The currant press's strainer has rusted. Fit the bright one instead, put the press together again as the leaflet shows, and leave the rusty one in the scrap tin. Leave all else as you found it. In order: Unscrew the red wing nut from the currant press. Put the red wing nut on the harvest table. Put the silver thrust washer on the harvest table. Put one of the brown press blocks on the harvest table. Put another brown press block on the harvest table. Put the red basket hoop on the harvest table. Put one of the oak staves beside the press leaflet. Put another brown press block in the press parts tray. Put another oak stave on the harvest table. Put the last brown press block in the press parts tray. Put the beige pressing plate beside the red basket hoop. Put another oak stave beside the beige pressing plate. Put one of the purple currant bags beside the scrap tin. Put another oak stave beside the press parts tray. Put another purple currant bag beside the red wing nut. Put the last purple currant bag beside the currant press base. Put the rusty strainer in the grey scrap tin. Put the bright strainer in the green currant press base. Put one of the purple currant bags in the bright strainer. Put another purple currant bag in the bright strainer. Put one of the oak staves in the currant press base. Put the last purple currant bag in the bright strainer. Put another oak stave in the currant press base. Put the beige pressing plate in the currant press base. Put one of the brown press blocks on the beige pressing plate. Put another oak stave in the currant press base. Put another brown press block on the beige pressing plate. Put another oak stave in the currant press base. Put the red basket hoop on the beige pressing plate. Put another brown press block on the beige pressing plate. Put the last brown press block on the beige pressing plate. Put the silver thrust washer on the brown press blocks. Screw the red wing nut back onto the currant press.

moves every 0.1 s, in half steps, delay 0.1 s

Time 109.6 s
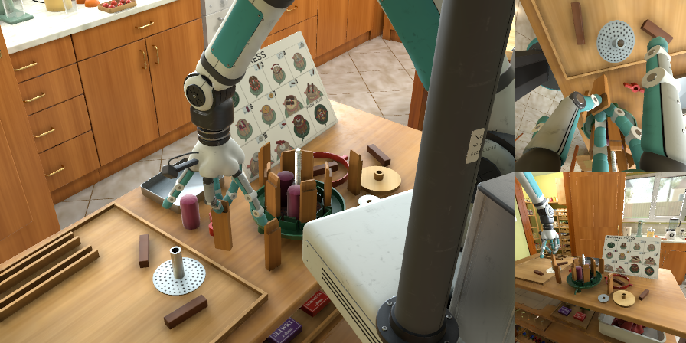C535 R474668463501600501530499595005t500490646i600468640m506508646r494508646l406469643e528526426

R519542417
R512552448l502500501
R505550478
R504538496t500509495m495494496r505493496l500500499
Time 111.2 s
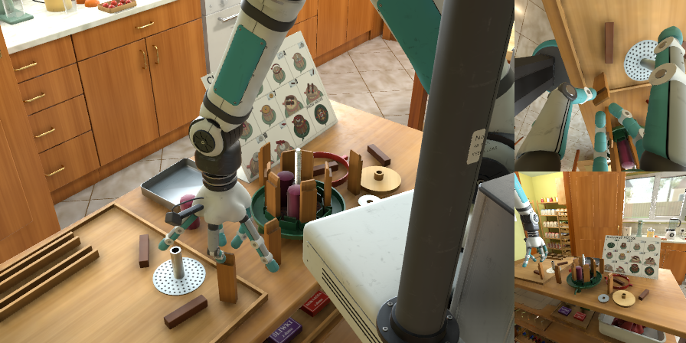C535 R477672444500600500528500596031t500476647i610464632m514519647r486519646l397467638e529523418

R542438557508498498500m501501500r499501501l492497493
R558452580510496496500t500496500m503504500r497504501
R567462594512496496500t500493500m505507500r495506500
R571470600514496496500t500493500m505507500r495506500
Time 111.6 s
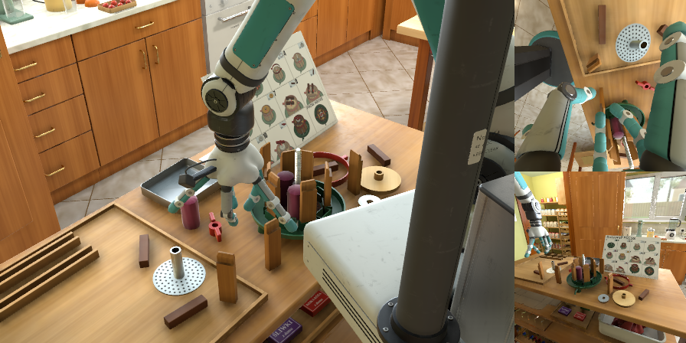C535 R485661455501600505526495596035t500474647i612464629m515520647r485521647l388464630e539519417

R575474602516496496500
R575476604516496496500
R575478602516494496500
R569486596516494496500
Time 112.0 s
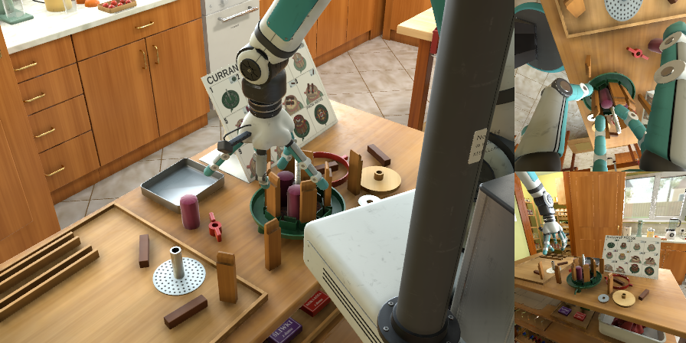C535 R501655478503599515523485596049t500468647i612464629m519527647r481526647l388463630e547517420

R561500586514496496500
R544524563510498498500
R525548537506498498500
R512554516504500498500
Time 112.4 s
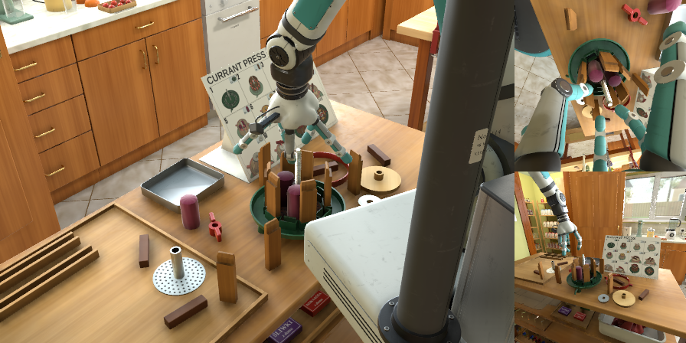C535 R514657498505597524519476595050t500467647i612464629m520527647r480527647l387463630e548520429

R504548504
R502530498
hold
hold
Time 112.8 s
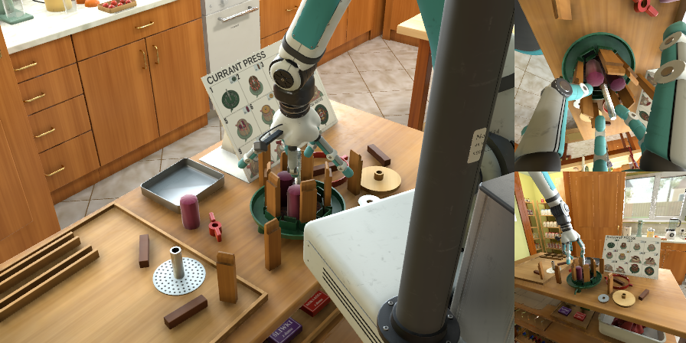C535 R514666499505597525519474595050t500467647i612464629m520527647r480527647l387463630e545523434

hold
R502516498
R502534498
R502548500
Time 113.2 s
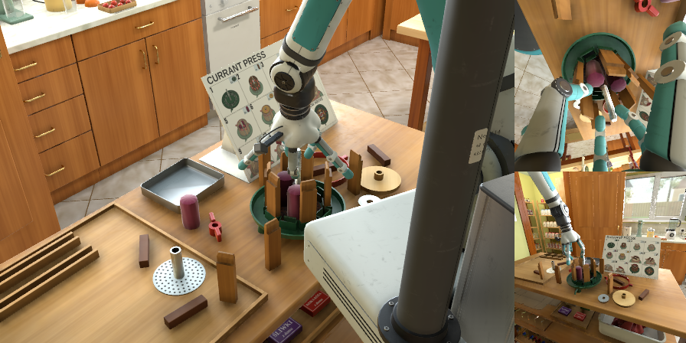C535 R514667499505597525519474595050t500467647i612464629m520527647r480527647l387463630e544523435

R502554500
R504556500
R502554500t500503500m499498500r502498500
R502546498t500506500m497496500r504496500
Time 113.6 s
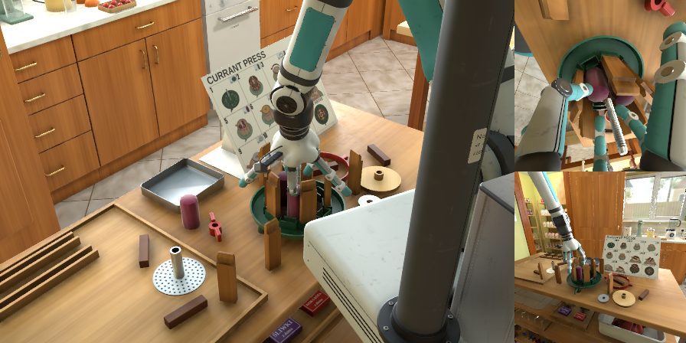C535 R514679499506597525519474595050t500467647i612464629m520527647r480527647l387463630e539529442

R504534496m497496500r503496500
R504518498t500506500m497496500r503495500
R502506500t500500499m497496500r503495500
R502502500t500503499m499498499r502498499
